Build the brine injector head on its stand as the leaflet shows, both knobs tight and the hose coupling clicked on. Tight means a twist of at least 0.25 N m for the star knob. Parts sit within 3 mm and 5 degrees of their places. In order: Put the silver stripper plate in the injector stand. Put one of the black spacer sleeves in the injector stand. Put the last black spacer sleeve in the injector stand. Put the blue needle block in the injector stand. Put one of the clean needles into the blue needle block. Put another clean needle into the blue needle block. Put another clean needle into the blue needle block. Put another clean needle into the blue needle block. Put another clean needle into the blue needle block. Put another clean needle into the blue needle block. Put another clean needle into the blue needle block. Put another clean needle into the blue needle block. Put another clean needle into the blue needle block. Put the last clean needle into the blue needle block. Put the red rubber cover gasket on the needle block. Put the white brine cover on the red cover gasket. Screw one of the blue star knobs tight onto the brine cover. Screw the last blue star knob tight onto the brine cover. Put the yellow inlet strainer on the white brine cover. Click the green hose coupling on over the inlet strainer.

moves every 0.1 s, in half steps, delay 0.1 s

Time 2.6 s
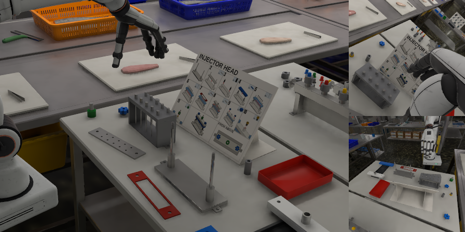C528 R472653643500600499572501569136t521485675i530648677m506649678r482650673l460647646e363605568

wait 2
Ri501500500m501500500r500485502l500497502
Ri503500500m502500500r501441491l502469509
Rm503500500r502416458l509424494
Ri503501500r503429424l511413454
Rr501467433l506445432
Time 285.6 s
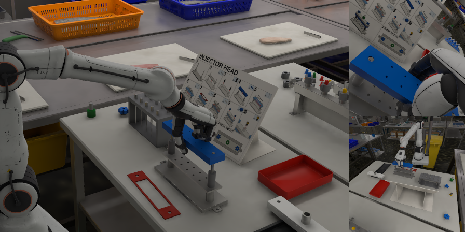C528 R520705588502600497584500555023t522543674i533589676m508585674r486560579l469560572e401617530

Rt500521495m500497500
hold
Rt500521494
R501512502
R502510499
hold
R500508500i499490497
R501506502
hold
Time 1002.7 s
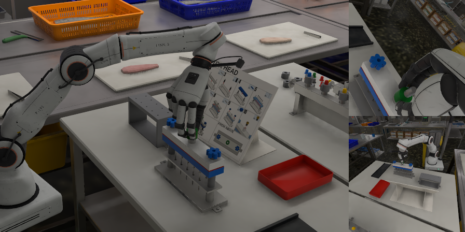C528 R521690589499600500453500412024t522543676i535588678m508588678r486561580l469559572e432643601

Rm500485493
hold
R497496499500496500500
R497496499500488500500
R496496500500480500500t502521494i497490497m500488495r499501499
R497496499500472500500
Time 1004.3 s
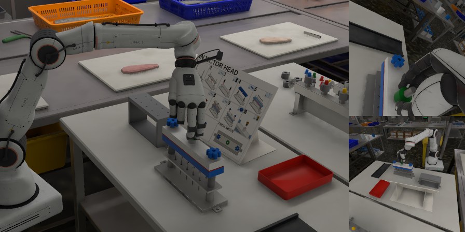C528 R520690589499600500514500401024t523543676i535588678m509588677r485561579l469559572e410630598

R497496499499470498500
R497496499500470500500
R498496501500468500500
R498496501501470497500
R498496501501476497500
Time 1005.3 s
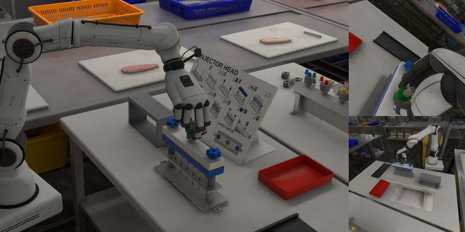C528 R519690588500600499552500415024t526543676i535589678m509587677r485561579l469559572e396625594

R501496502500498500500t495527491
R501496502500494500500
R501496502500488500500
R498496501500478500500
R497500499500470500500
R497498497501470497500
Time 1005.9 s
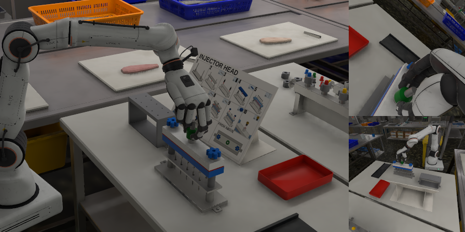C528 R520690589499600499563500422024t520543676i535588677m509589677r485561579l469559572e394624593

R497498497501470497500t503527492
R497496499500468500500
R497498499500470500500
R497498499501470497500
R497498499501470497500
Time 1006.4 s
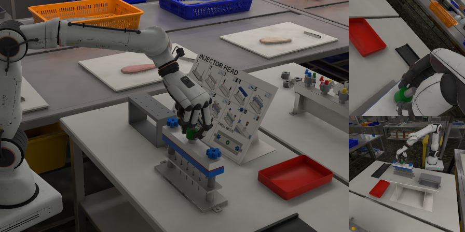C528 R519690588499600499583500444024t520543676i535588677m509589677r485561579l469559572e388623591

R499496496501470497500
R499498498502470499500
R497498499500470500500
R496498501500470500500t504527491
R496498500502470499500
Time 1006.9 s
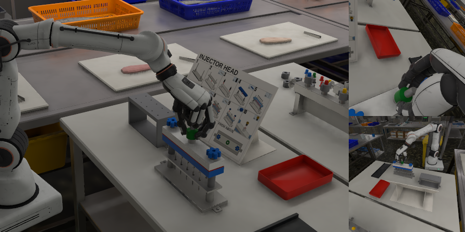C528 R519690588499600499596500471024t521543676i535588677m509589677r485561579l469559572e384622590

R497498499502470499500
R497498499502470499500
R497498499502472499500
R498500501502478499500
R498500501502484499500
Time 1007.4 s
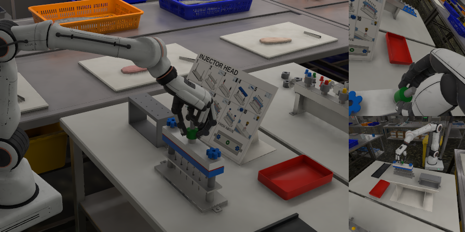C528 R519689587500600499600500498024t521543676i535588677m509588677r485561579l469559572e383622589

hold
R498498501500498500500t504527491m499484493
Rt504524493i497488497m499485494
Rt504519495i497491497m500488495
hold
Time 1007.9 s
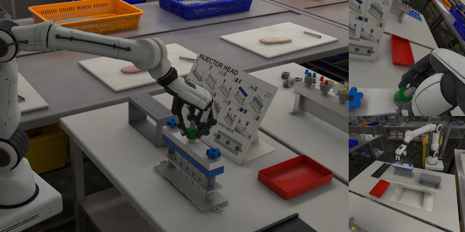C528 R519689588500600499600500504024t522543676i535588678m508588677r485561579l469559572e383622589

R497500499500496500500i497490497
R496500500500488500500t503522494i497488497m500487495
R498498501500480500500t503525492i497487496m500486494
R498498501501472502500t502527491i497485495m500485493
R498500501503468501500
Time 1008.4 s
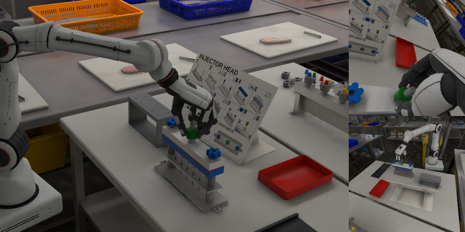C528 R519689587500600499599500515024t523543677i534589678m508588677r485561579l469559572e384622589

R497500499502468499500
R496498501502470499500
R497498503500470500500
R497498503501468502500
R497498503501468502500t498527491m500485494
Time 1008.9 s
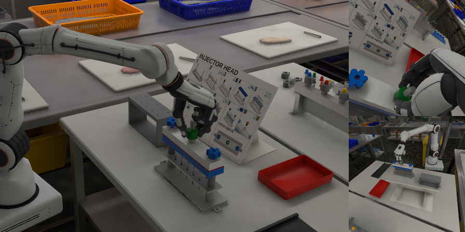C528 R520689587501600499590500543024t526543677i534589678m508588677r485561579l469559572e390623587

R497500503503468501500
R497500503502466499500
R496498501500466500500
R496498501501468502500
R498500501501470502500
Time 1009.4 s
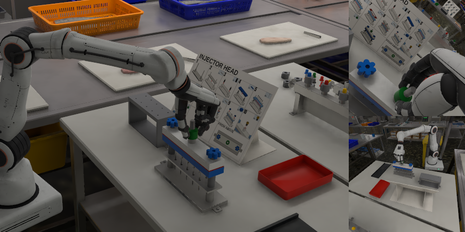C528 R520689587501600499572500569024t523543677i534589678m508588677r485561579l469559572e398625584

R498500501501470502500
R498498501501468502500
R498498501501470502500
R498498501501478502500
R497500499501486502500
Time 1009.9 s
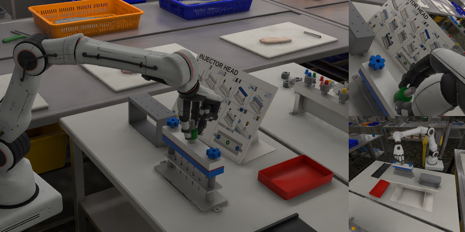C528 R520689587501600499550500587024t523543677i534588678m508588677r485561579l469559572e407628581

hold
R498500501500498500500t500524493i497487496m500486494
Rt500518495i498490497m500489495
hold
R498496501
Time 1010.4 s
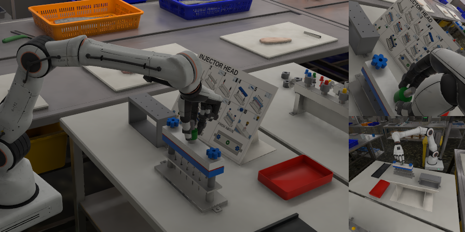C528 R520690587501600500545500589024t523542677i535588678m508588677r485561579l469559572e410629581

R498494501t500519494
R500492500
R500486500
R498480501
R496472501
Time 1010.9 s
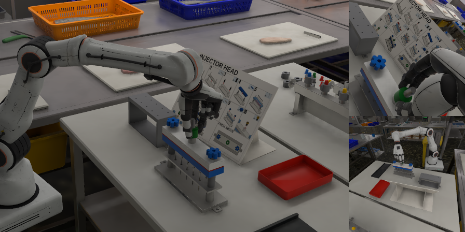C528 R521688586501600500546500589024t522542677i535588678m508588677r485561579l469559572e410630580

R496466501
R499464503
R499466503
R498470501
R498478501
